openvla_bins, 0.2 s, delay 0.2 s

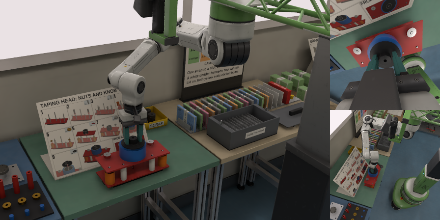R -121 110 1480, -4 89 46, 91 -16 38, 42. Base. Camera 931, 4 -89 -46

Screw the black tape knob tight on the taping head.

128 128 128 131 52 89 114 128 128 128
